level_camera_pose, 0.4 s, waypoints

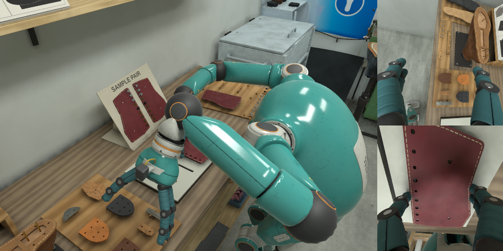R 0 750 905, 8 100 -3, 39 0 92, 113, tips 0 -66 146, 12 62 148, -12 66 148. L -108 482 359, -42 82 -39, -84 -19 51, 126, tips 0 75 145, 12 -74 147, -12 -74 147. Base. Camera 1611, 0 58 81, 100 0 0
R500688476508600497539500592113t500500500i500500500m500500500 L473620340458582461416481551126t500500500i500500500m500500500 B500500500

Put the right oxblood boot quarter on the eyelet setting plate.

R500688476507600497539500592098t500524502i500485502m500479503
